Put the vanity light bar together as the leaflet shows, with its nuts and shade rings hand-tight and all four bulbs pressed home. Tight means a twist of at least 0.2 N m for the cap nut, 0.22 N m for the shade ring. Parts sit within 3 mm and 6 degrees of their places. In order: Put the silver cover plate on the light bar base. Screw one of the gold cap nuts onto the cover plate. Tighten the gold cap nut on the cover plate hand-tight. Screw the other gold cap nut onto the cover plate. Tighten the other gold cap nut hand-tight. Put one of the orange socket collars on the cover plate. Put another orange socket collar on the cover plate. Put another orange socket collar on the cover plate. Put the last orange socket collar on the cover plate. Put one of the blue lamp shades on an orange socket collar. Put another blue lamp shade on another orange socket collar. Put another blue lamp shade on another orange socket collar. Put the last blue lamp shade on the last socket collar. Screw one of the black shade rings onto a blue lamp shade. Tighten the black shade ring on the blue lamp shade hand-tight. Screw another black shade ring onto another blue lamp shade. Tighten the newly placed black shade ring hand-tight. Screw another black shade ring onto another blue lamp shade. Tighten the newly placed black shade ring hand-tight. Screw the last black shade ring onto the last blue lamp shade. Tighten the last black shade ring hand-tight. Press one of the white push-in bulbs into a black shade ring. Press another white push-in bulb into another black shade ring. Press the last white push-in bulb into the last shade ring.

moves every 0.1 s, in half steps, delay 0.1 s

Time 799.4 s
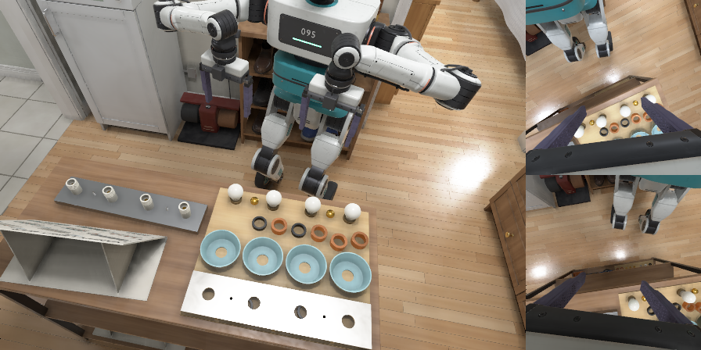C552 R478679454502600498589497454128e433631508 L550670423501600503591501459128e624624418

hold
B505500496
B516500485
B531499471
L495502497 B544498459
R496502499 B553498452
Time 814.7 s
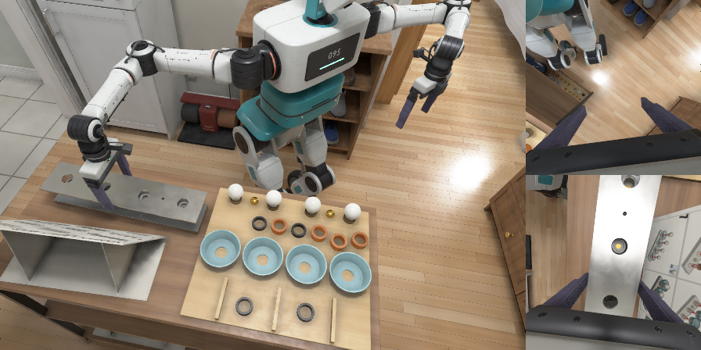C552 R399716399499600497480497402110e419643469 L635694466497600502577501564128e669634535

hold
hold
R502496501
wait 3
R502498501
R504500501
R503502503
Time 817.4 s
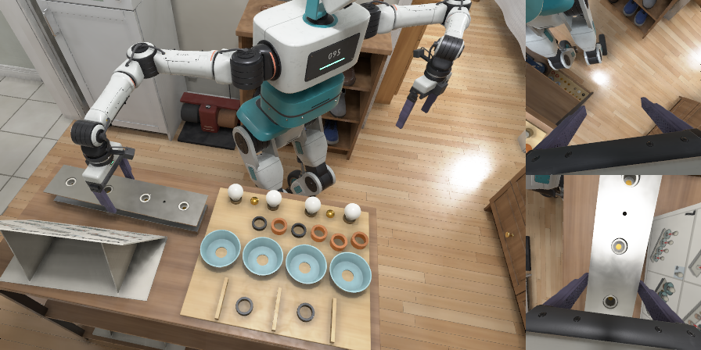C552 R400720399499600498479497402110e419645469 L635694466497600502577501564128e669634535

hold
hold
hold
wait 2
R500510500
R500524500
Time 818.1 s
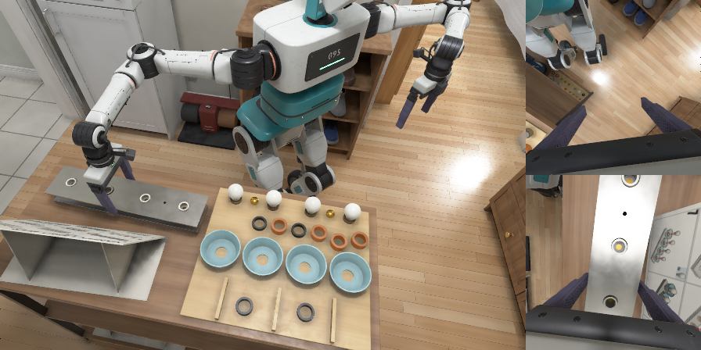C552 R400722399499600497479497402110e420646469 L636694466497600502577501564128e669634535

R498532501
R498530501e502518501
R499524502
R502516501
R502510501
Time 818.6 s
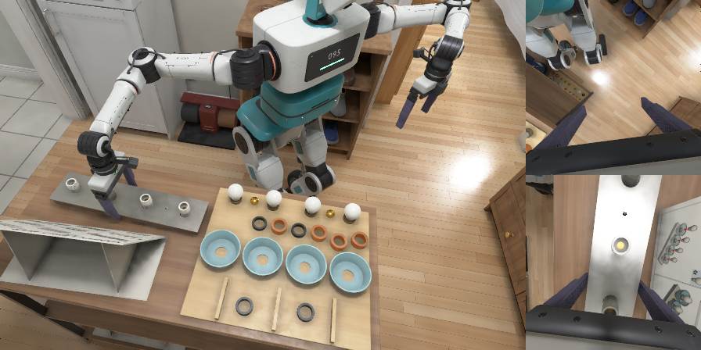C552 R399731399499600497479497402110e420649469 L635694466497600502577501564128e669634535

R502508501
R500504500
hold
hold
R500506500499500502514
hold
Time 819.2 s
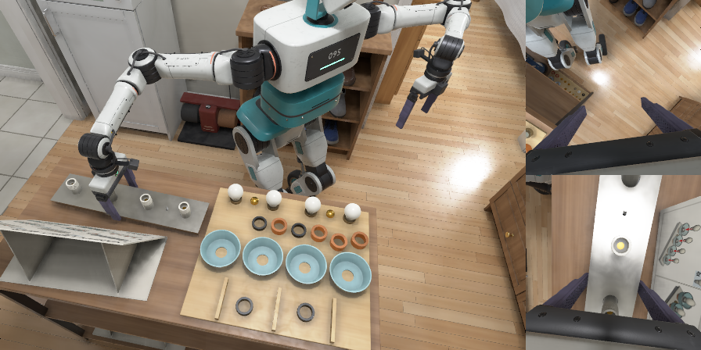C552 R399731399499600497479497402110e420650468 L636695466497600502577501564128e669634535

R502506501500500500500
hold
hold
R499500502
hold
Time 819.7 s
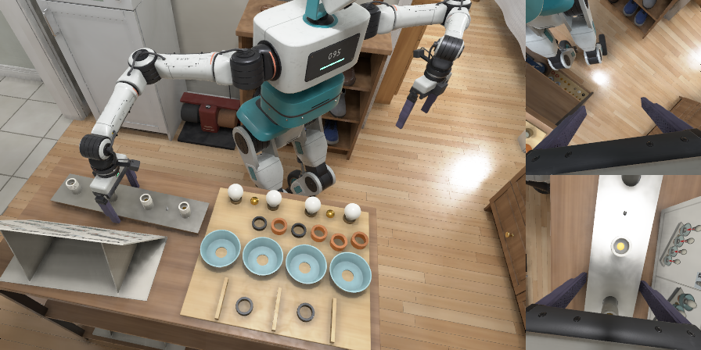C552 R399732399499600497479497402124e420650469 L636695466497600502577501564128e669634535

hold
hold
R507478498500504500500
R517454498500512500500
R533446500500522500500e501484513
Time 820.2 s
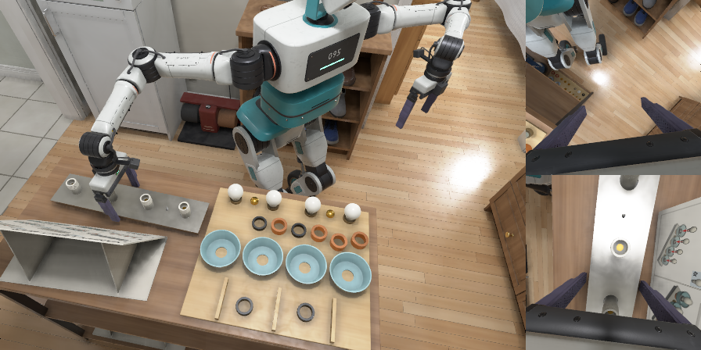C552 R401728399499600497476497403124e420649469 L635694466497600502577501564128e669634535

R545448501500530500472e501490511
R552454499500536500500e501492511
R554460498501536498460e500492506
R554464498501536498460e500494500
R556464498501536498460
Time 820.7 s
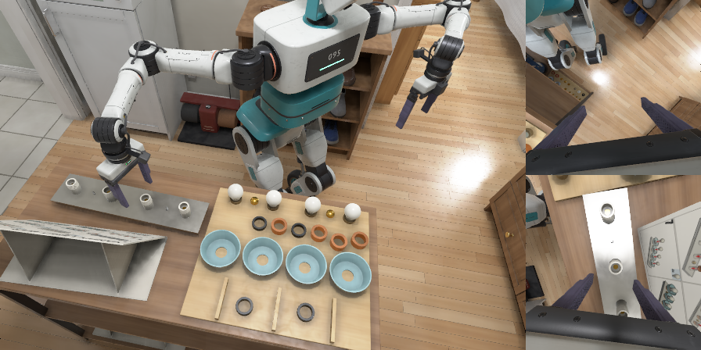C552 R416714399497600498445497417073e420645472 L636694466497600502577501564128e669634535

R558466499501536498473
R555468502502536499500
R553466501500536500500
R554466500500536500500e498500493
R549468500501534498500
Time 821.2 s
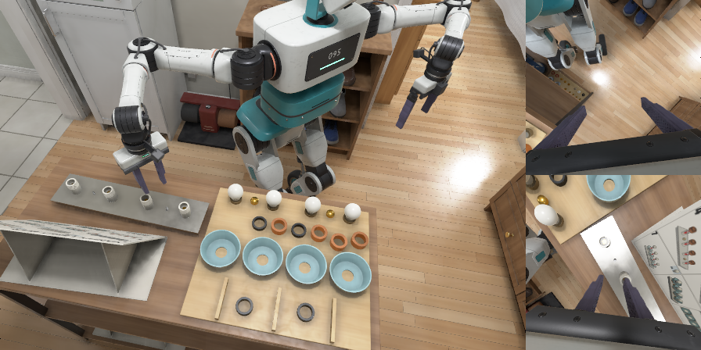C552 R432705398496600499420496441046e420643471 L636694466497600502577501564128e669634535

R543472501501530498500
R531480500501522498500
R519490499501512498500
R508496500
R502498501500502500500
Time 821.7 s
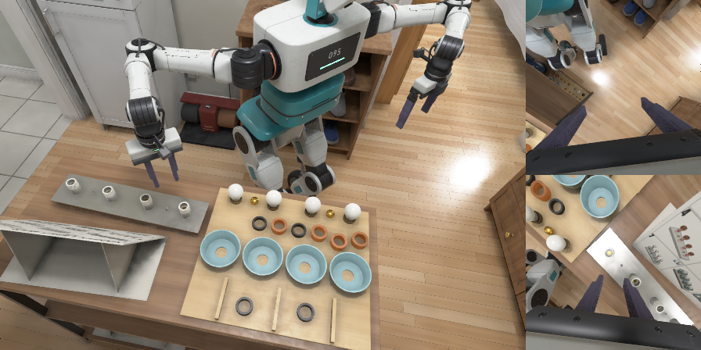C552 R440700398497600499411497455046e419642469 L636695466497600502577501564128e669633535

hold
hold
B500500499
B500500489
B500500473
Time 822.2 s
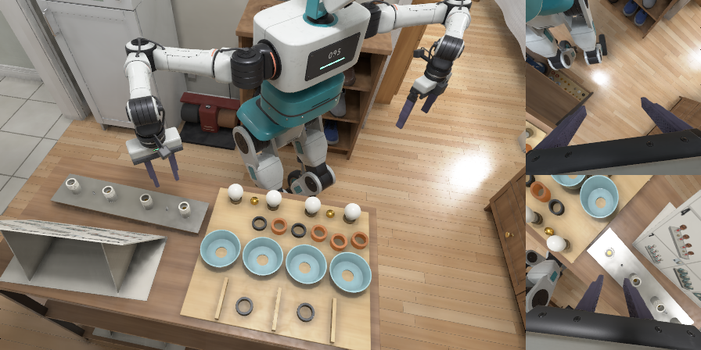C552 R439700399497600499410497457046e419641470 L635695465497600502578501563128e670633534

B500500456
R498502501 L499500498 B500500446
B500500442
B500500446
B500500458
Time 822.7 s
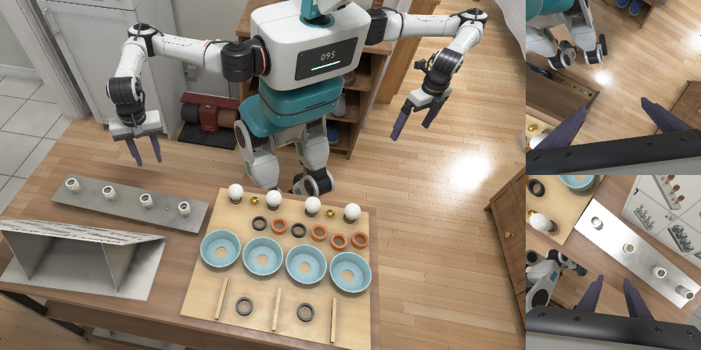C552 R421700421497600500403497475046e415642494 L626695446498600503589501546128e674633507

B500500475
hold
R502498499 L501500502
hold
hold
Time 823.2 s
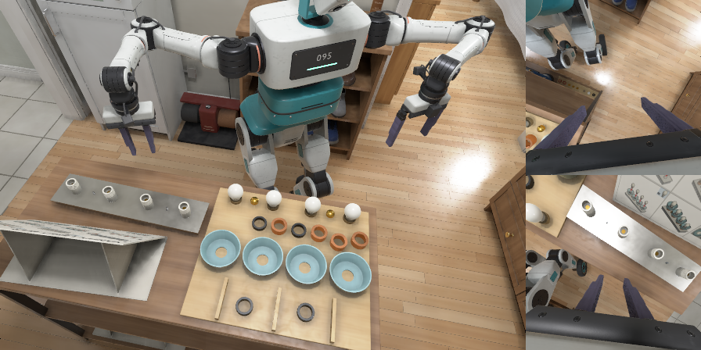C552 R418700426497600500402497480046e415641499 L624695443498600503591501542128e674633501

hold
R519502490500494500500
R543506478500488500500
R565508465500482500500
R579508459500478500500e478500441
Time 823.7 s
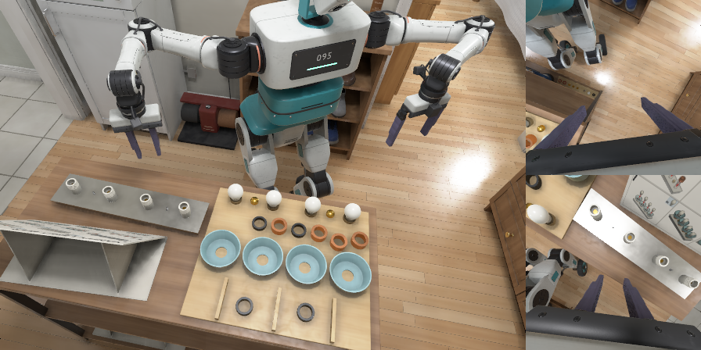C552 R426701421497600500404497471046e413641494 L624695443498600503591501542128e674633501

R588508457500476500500e478502426
R590506457501476498500e479496420
R592508458501476498500e483496415
R591510460500476500500
R591510462498476499500
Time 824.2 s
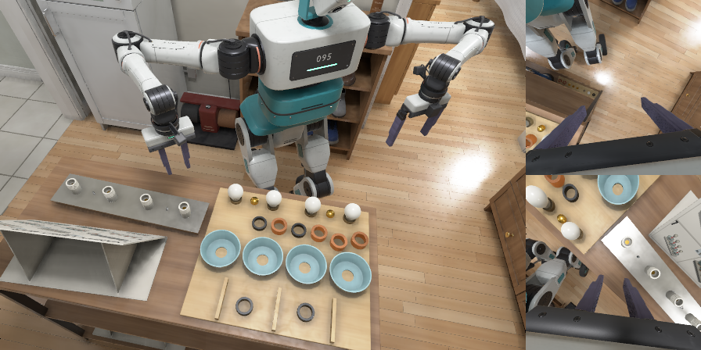C552 R451703410496600500413497450046e408640470 L624694443498600503591501542128e674634501

R592510464499476498500
R593510468501476498500
R594510473501476498500
R594510479499474498500
R595512485499474498500
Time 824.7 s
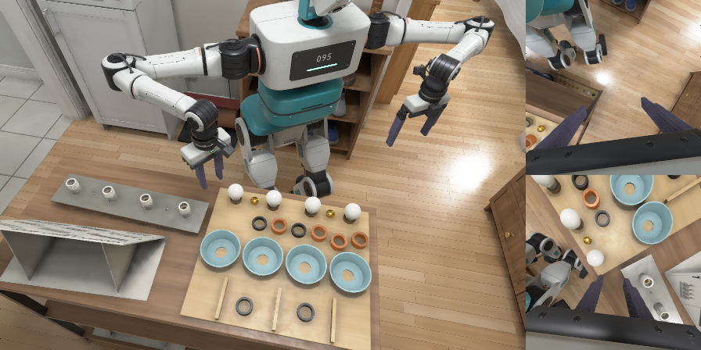C552 R474706402497600499426497433046e410639446 L624695443498600503591501542128e674634501

R598516490500476500500e547500399
R599518495500478500500e553500400
R588520504501478498500e555502417
R572518508499482498500e548502436
R546516506499488498500
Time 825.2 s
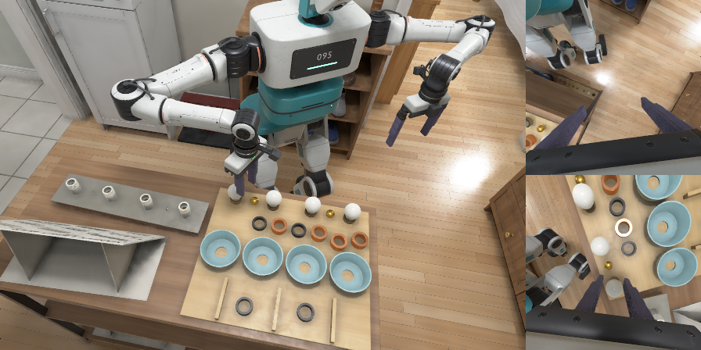C552 R500711402497600498444497417046e426639415 L624695443498600503591501542128e674633501

R522514504
R508510502501498498500
hold
R500500500
hold
hold
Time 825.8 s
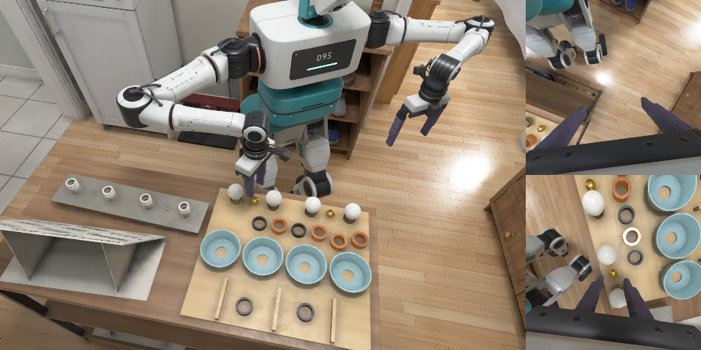C552 R503713402498600498446498416046e428640413 L624695443498600503591501542128e674633501

R500518500
R499538502
R499556502
R501566502
R501558502
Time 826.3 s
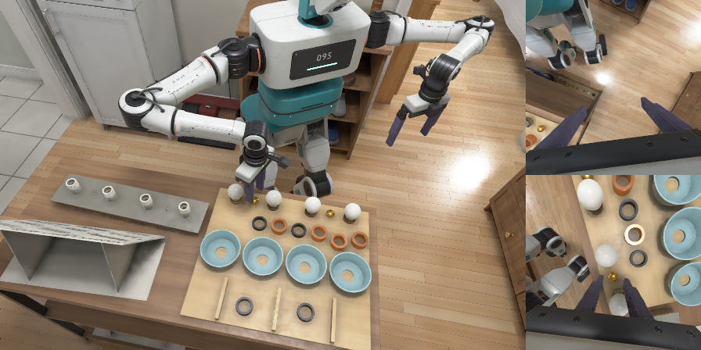C552 R503723403498600499446498416046e429642412 L624695443498600503591501542128e674633501

R499542502
R500526500
R500514500500500500460
R500506500500500500460
R500504500498500499460
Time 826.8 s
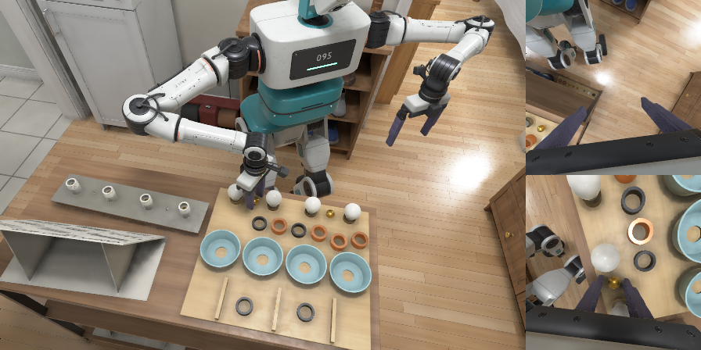C552 R504732403498600499446498416046e430646412 L624695443498600503591501542128e674633501

hold
R499500502500500500474
hold
hold
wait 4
R501474498
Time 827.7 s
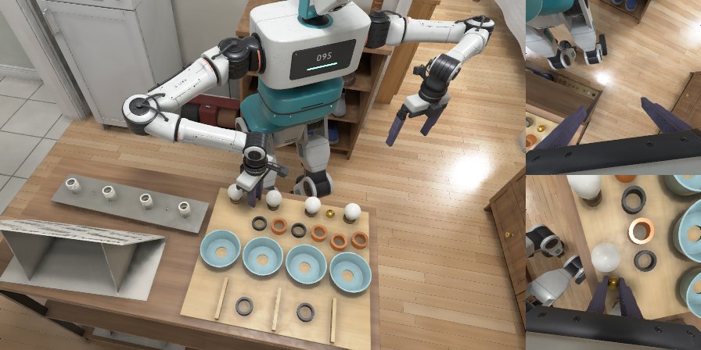C552 R503732403498600498446497416023e430646412 L624695443498600503591501542128e674633501

R501446498
R496422499500502500500
R490408499
R475412500502506501500
R463428501502510501500
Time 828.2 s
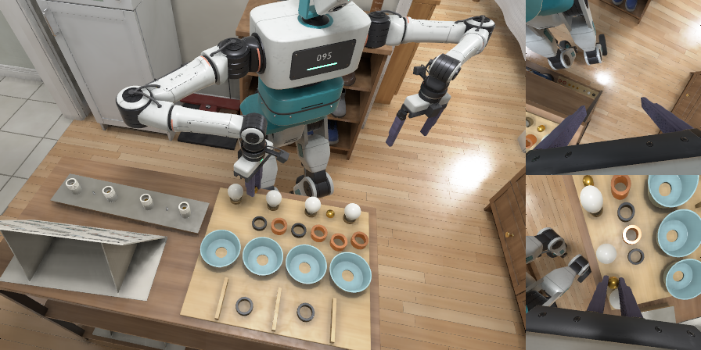C552 R501711403499600498444497417023e426640416 L624695443498600503591501542128e674633501

R447458499502514501500
R431484496499520502500
R412494496499524502500
R402494497500526500500
R397496498500528500500e457500602
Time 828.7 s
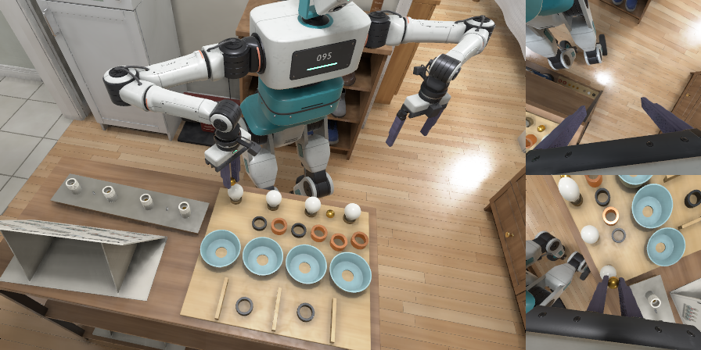C552 R483705402498600498431498428023e416639431 L624695443498600503591501542128e674633501

R395496498501528502500e469506595
R395494500501528502500e477506589
R394492501499528502500e486504585
R396494502499528502500e494504579
R398494502499528502500e497504565
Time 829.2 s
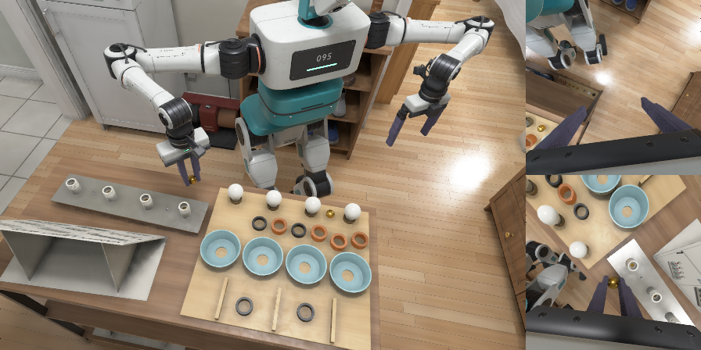C552 R452703402498600499413498452023e408640462 L624694443498600503591501542128e674634501

R398496502501528502500e499500553
R396496502501528502500e502500548
R398498502499526502500e503502538
R400502503499526502500e503502530
R401502505499528502500e503502521
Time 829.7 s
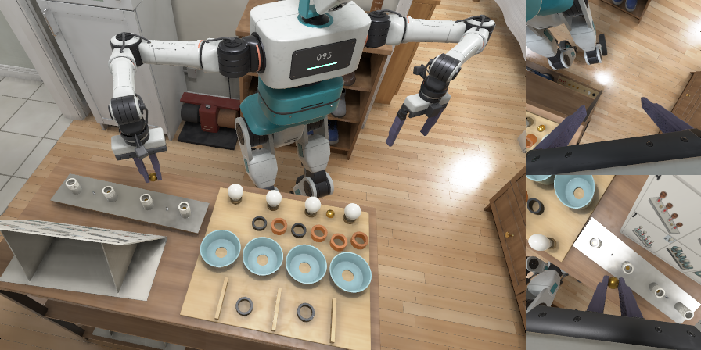C552 R423703402498600500403498476023e408640475 L624695443498600503591501542128e674634501

R400500505499528502500e502498517
R398506504499528502500e501498511
R400512503499528502500
R402518502499528502500
R405524500499526502500e498504483
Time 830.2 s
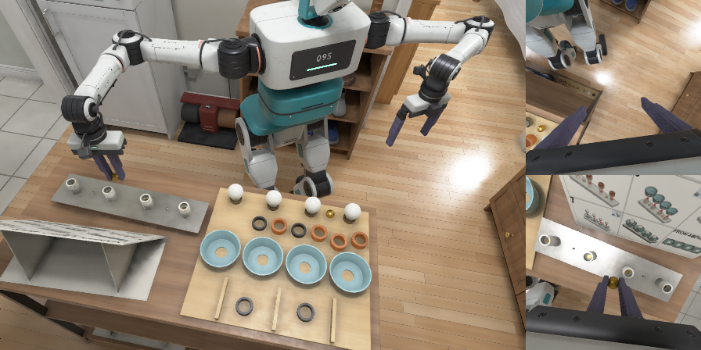C552 R399705403499600501400499501023e408640477 L624695443498600503591501542128e674634501

R409538501499524502500e499508479
R419550502499522502500e498508477
R442556499499516504500e499508481
R468554498499508504500
R486538496
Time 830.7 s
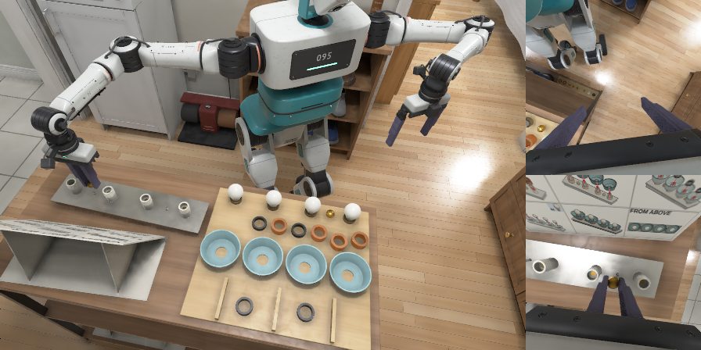C552 R377719403498600501402498521023e408642470 L624695443498600503591501542128e674633501

R496524499
R501510498500500500500
hold
hold
hold
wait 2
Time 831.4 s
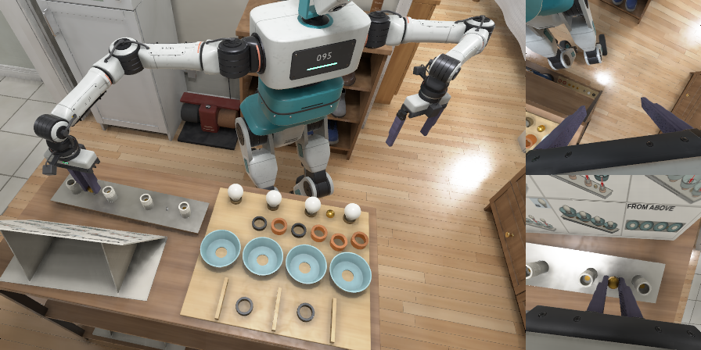C552 R377722403498600501402497521023e408642470 L624695443498600503591501542128e674633501

hold
R498500499
R494500498
R492504498
R494508498
R498508499
R499508502
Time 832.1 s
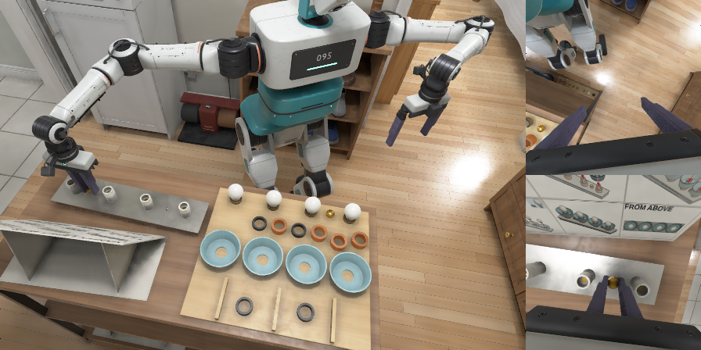C552 R375723402498600501402498521023e408642468 L624695443498600503591501542128e674633501

R499510502
R498510501
R498508501
R498506501
R499506502
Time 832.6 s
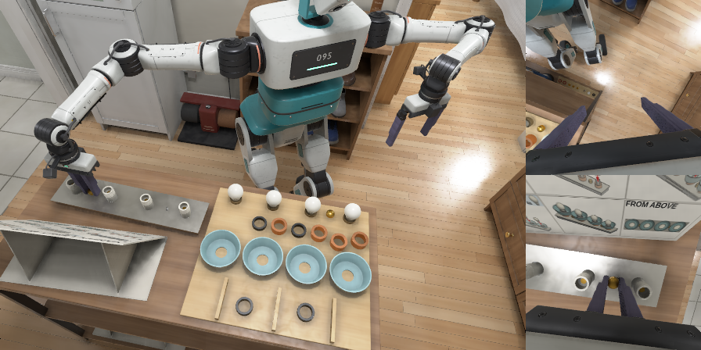C552 R376725403498600501402498521023e408643468 L624695443498600503591501542128e674633501

hold
R498502501
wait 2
R498502501500546500500e499506498
R498502501502594501500
R498504501502608501500e501504498
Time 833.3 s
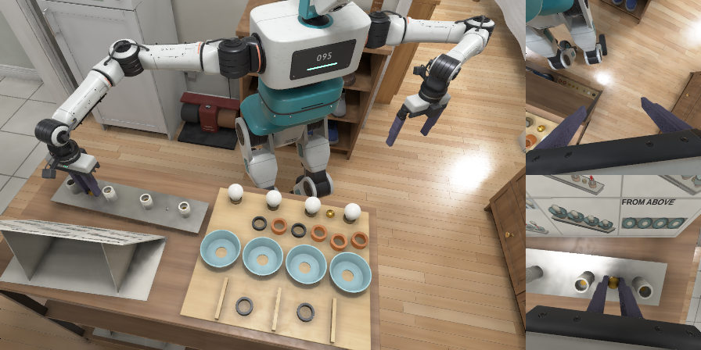C552 R376726402499600502410498544023e408643468 L624695443498600503591501542128e674634501

R498504501500608500500
R498504499502610501500
R498504499502610501500e501500498
R498504499500608500500
R498504499500608500500e499502498
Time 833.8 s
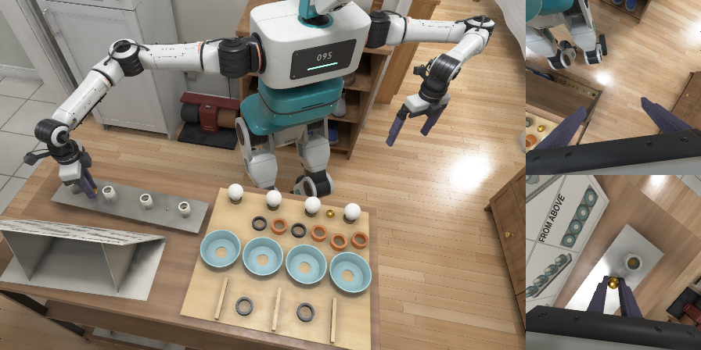C552 R374726401501600503492497600023e408643468 L624695443498600503591501542128e674633501

R498504499502610501500
R498504499502610501500e501502498
R499502498502608501500
R499504498502602501514
R499504498500570500511e499502496
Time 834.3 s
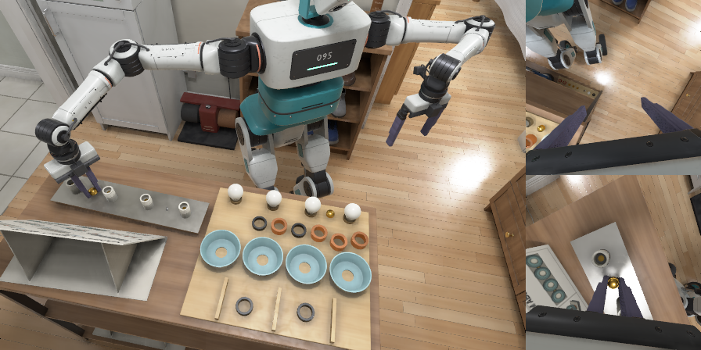C552 R372726401503600501582497558023e408643468 L624695443498600503591501542128e674633501

R497504497500532500500
R497502497500512500500
R500502500
hold
hold
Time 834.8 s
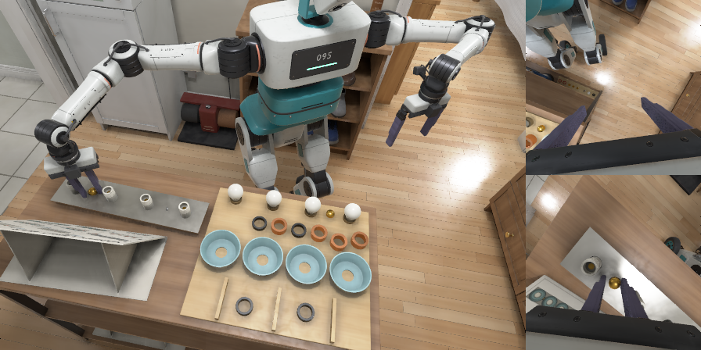C552 R371726401503600500593497536034e408643468 L624695443498600503591501542128e674633501

hold
hold
R500500500500456500500
R500500500500414500500e500502500
R500500500500400500500
R501500498500398500500
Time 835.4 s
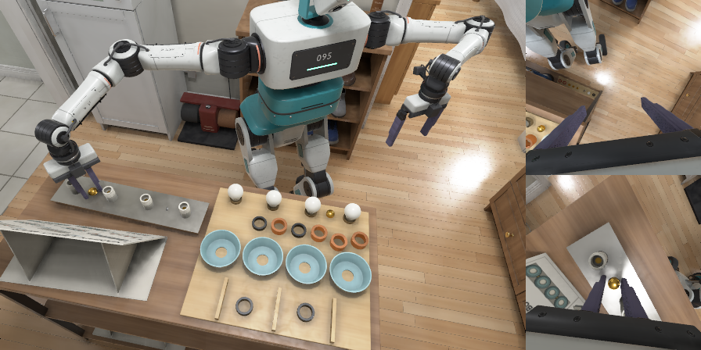C552 R372726401503600501570497571034e408643468 L624695443498600503591501542128e674634501

R501500498500398500500e501502498
R500500500500400500500
R500500500498400499500
R500500500498400499500e501504504
R500500500500400500500
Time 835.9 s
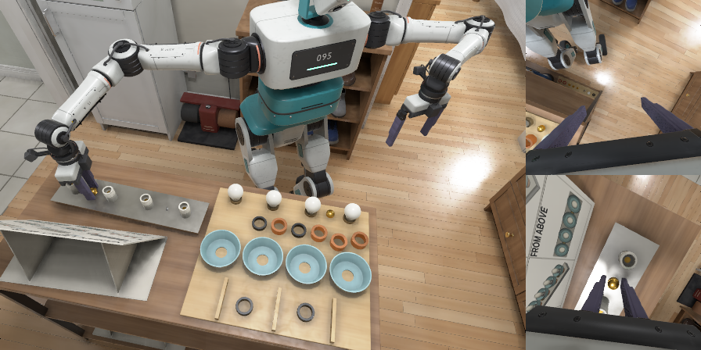C552 R374726401500600503472497596034e408643468 L624695443498600503591501542128e674633501

R499500502500400500500
R500500500500398500500e500500500
R500498500500398500500
R498498499498400499500e501504504
R500500500498400499500
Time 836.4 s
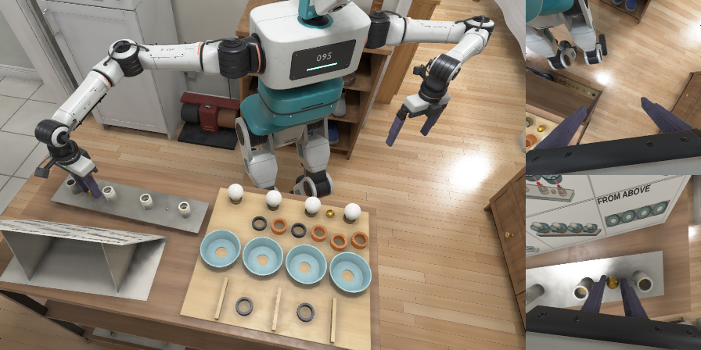C552 R375726403498600502405498530034e408643468 L624695443498600503591501542128e674634501

R500502500500400500500e501502502
R500500500500400500500
R500500500500400500500e500500500
R500500500500398500500
R500500500500398500500e501502502
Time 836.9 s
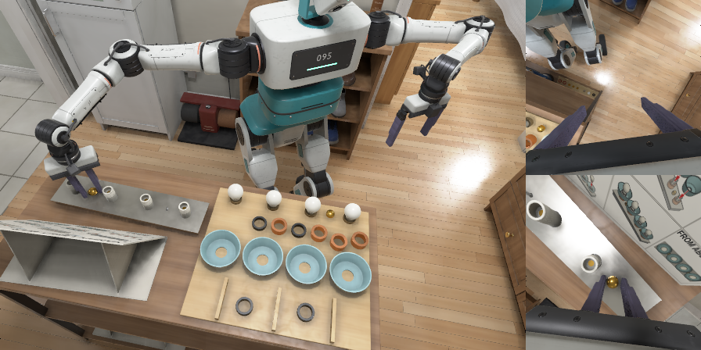C552 R374726404498600499421497439034e408643468 L624695443498600503591501542128e674634501

R500500500500400500500
R500500500500400500500e500502500
R502500501500400500500
R502500501500400500500
R500500500500406500466e499502496
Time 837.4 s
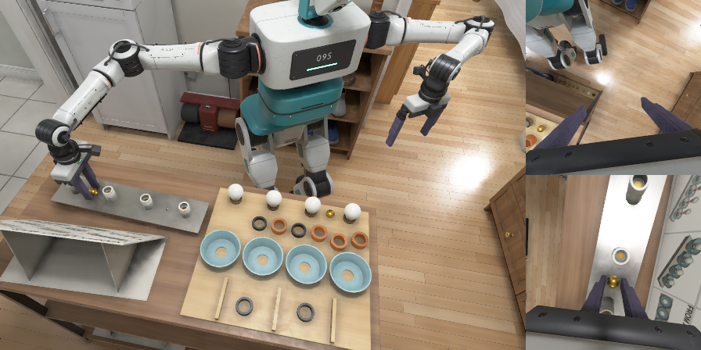C552 R373726405499600497496497400034e408643468 L624695443498600503591501542128e674634501

R501500498500436500500
R500500500500470500500
R500500500500490500500
hold
hold
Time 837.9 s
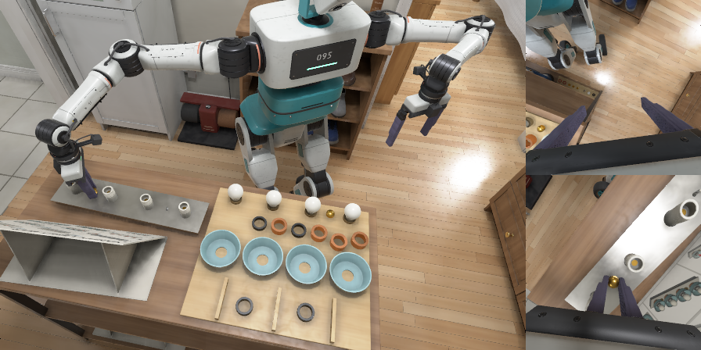C552 R372726404500600497536497407023e408643468 L624695443498600503591501542128e674633501

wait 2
R500500500500542500500
R500500500500586500500e499502498
R500500500500600500500
R500500500500600500500e500502500
R498500499500600500500
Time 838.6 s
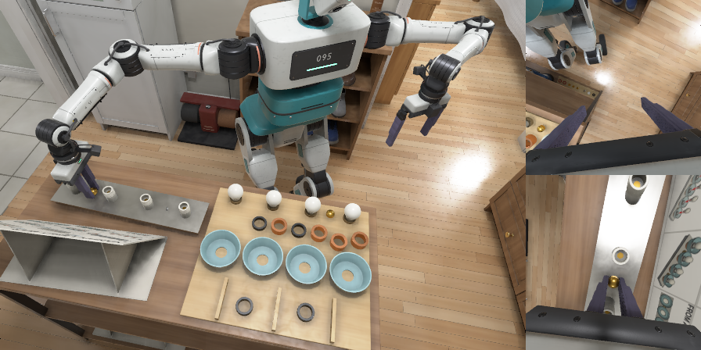C552 R373726405498600498467497406023e408643469 L624694442498600503591501542128e674634501

R498500499500602500500e499502496
R498500499500602500500
R499500498500600500500
R499500498500600500500e499502496
R499500498500602500500
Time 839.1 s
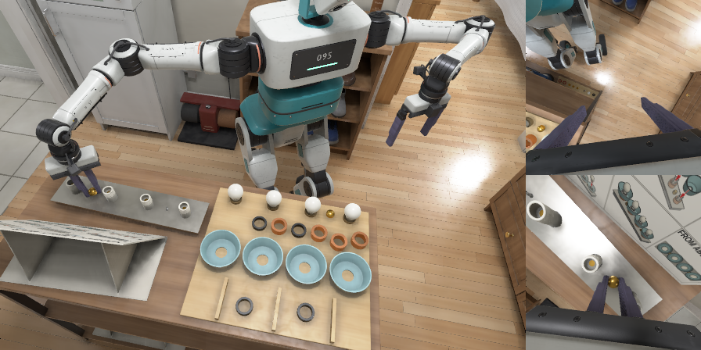C552 R375726404497600500403497474023e408643469 L624695443498600503591501542128e674634501

R497500497500602500500e501502498
R497500497500600500500
R497500497500600500500e501502498
R497500497500600500500
R495500497500602500500
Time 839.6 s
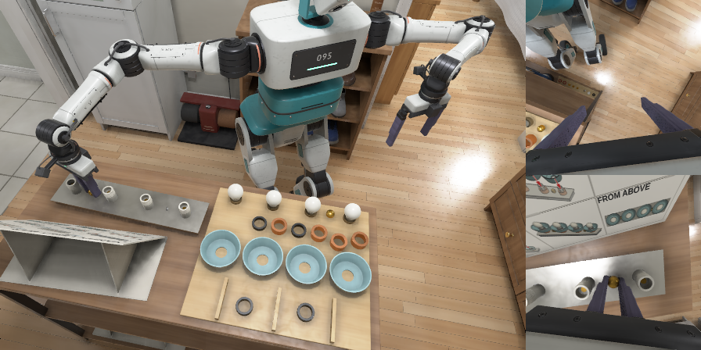C552 R376726402499600503424498565023e408643468 L624695443498600503591501542128e674633501

R495500497499602502500e499502496
R495500497499600502500
R494500498499600502500e499502498
R494500498501602502500
R494500498501602502500e499502496
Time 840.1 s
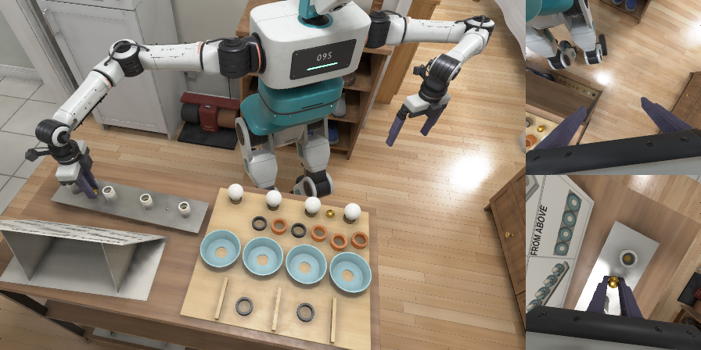C552 R374726400502600503511497599023e408643468 L624695443498600503591501542128e674634501

R494500498501600502500
R494500500501600502500
R494500500501602502500e499500496
R496500501502596501515
R496500501502564501511
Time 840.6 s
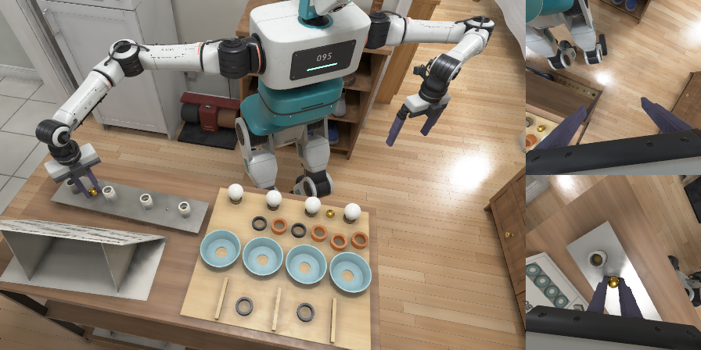C552 R372726401504600500587497549023e408643468 L624694443498600503591501542128e674634501

R496500501502530501500
R498500499500510500500
R500500500
hold
hold
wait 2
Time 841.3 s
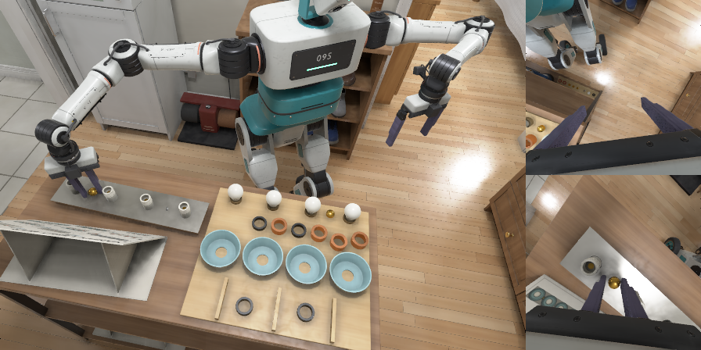C552 R371726401503600500593497537034e408643468 L624695443498600503591501542128e674634501

R500500500500458500500e501506502
R500500500500414500500
R499500502500400500500
R499500502500400500500e500504500
R500500500500400500500
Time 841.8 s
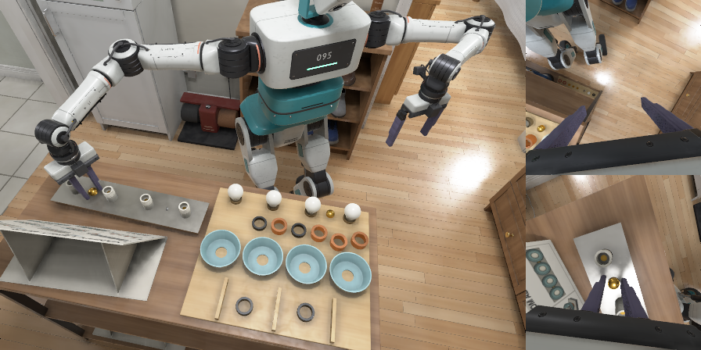C552 R373726401503600502547497588034e408643468 L624695443498600503591501542128e674633501

R500500500500400500500
R500500500500398500500e500500500
R500500500500398500500
R500500500498400499500e499504502
R501500498498400499500
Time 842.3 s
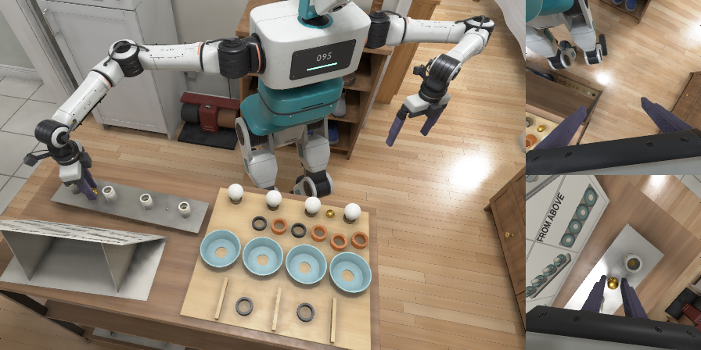C552 R374726401500600503462497592034e408643468 L624695443498600503591501542128e674634501

R500500500500400500500
R500500500500400500500e501502502
R500500500498398499500
R498500499500398500500
R498500499500400500500e501502498
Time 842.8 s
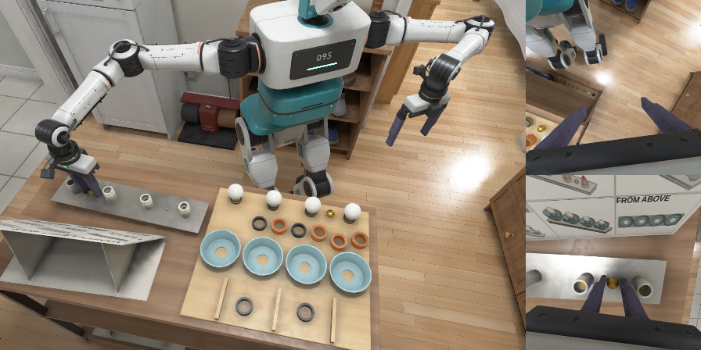C552 R375726403498600501401497511034e408643468 L624695443498600503591501542128e674633501

R500500500500400500500
R499500502500400500500e501502504
R500500500500400500500
R500500500500400500500e500502500
R500500500500398500500
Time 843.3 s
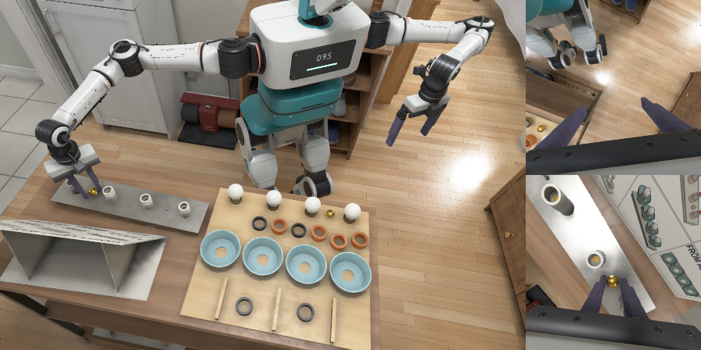C552 R374726405497600498434497425034e408643468 L624694443498600503591501542128e674633501

R500500500500398500500e500502500
R501500498500400500500
R502500501501400498500
R500500500500406500466e500502500
R500500500500436500500
